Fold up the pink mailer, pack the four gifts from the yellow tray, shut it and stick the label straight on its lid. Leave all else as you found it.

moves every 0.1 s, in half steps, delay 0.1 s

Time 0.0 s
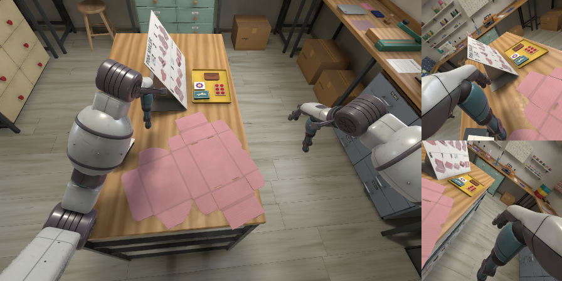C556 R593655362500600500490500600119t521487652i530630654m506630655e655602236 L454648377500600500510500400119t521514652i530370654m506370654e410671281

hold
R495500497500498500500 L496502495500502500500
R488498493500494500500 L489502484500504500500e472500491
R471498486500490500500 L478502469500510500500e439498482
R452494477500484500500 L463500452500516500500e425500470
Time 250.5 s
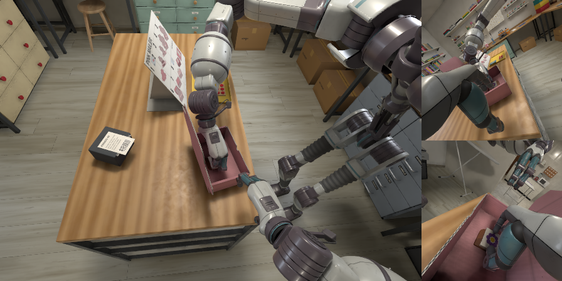C556 R518690348501600498532498405022t524529633i525587634m509556578e528594475 L543662299492597525532526409095t521500653i530384655m506384654e650635210

R501508502t500503500
Rt500504500i500496501m500501503
Rt500504501i500496501
Rt500504501i500496501
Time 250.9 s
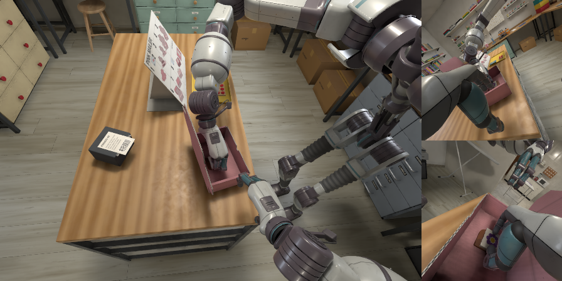C556 R518690348501600498532498405018t524530633i526583634m508554593e528594475 L543662299492597525532526409095t521500653i530384655m506384654e650635210

R501504502t500496501i499508501
R501496502t500489502i498515500
R500486500t499485506i497520506e500486500
R500476500t499485508i497516509
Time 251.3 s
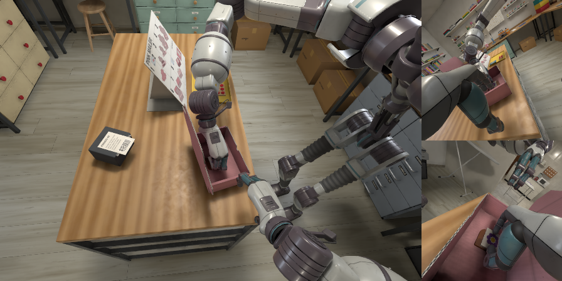C556 R519690348501600498532498405023t524528634i525588635m508554593e528594475 L543662299492597525532526409095t521500653i530384655m506384654e650635210

R501470498t497494506i499504506
R502472501t498501502i500497502
R499460502t498504501i500495500
R498442506t500502500i500497500
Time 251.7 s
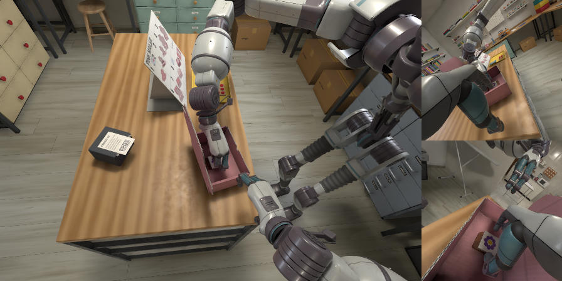C556 R519685348500600498532498405040t521516642i523600643m508554593e528591476 L543662299492597525532526409095t521500653i530384655m506384654e651634210

R495428517t501501500
R493426531
R490440555t501500500
R485458579e541482565
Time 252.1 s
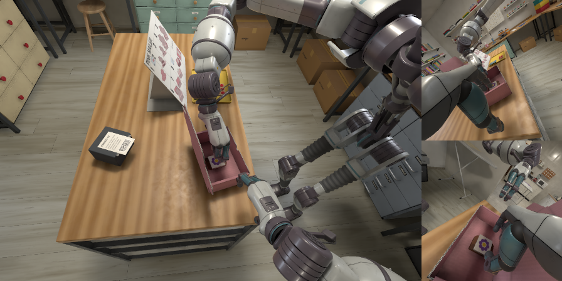C556 R518672351500600498532498405036t522519642i523597643m508554593e531585481 L543662299492597525532526409095t521500653i530384655m506384654e651634210

R481478597501502498500e551492574
R477490604501504498500e559498576
R477498606501508498500
R478506608501510498500
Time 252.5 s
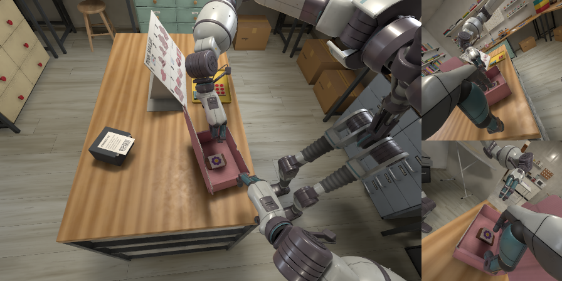C556 R514666369500600498531498405036t522519642i523597643m508554593e541584495 L543662299492597525532526409095t521500653i530384655m506384654e651635210

R481514611502510499500
R481506613502510501500
R479504613502510501500
R480504609500510500500
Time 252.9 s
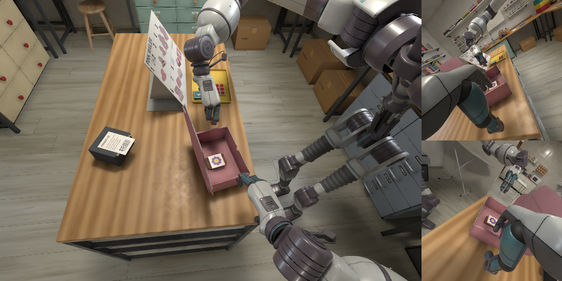C556 R510667391500600498524498403036t522519642i523597643m508554593e555585510 L543662299491597525532526409095t521500653i530384655m506384654e651634210

R479504604501510498500
R482506601502510499500
R483514599502510499500
R483522597502508501500
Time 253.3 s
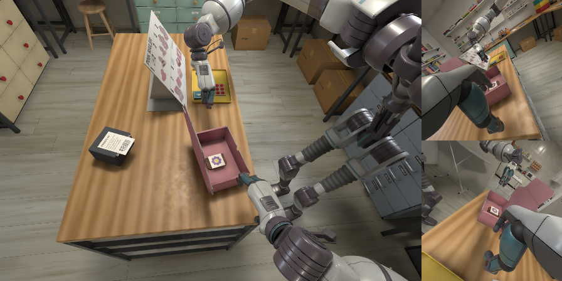C556 R506668412501600497517497402036t522519642i523597643m508554593e569587520 L543662299491597525532526409095t521500653i530384655m506384654e651634210

R483536593500506500500
R481552584500504500500
R483562576
R485562571502502501500
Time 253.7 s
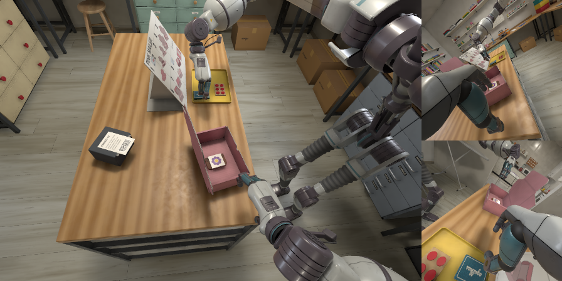C556 R503674431500600497512497401036t522519642i523597643m508554593e578588525 L543662299491597525532526409095t521500653i530384655m506384654e651634210

R489550559
R494532542502502501500
R498516522
R499506510
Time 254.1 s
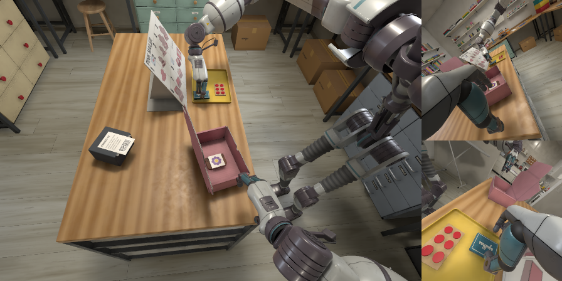C556 R501684443501600497511497401036t522519642i523597643m508554593e580589526 L543662299492597525532526409095t521500653i530384655m506384654e651634210

R499502502
hold
hold
R503512505
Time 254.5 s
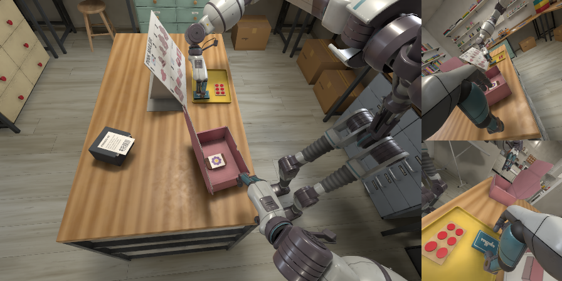C556 R501685444500600498511498401036t522519642i523597643m508554593e580589526 L543662299492597525532526409095t521500653i530384655m506384654e651634210

R503524509
R503530509
R501526502
R500516500
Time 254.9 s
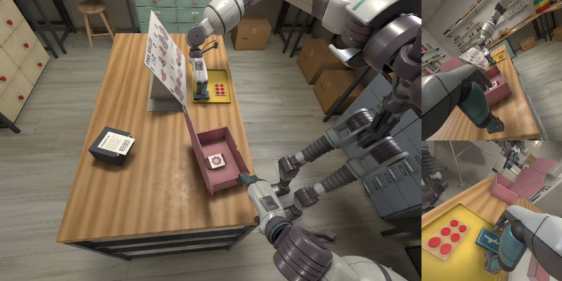C556 R501690446500600498511498401036t522519642i523597643m508554593e580590526 L543662299492597525532526409095t521500653i530384655m506384654e651634210

Re494494498
R502504501
hold
Ri500501501
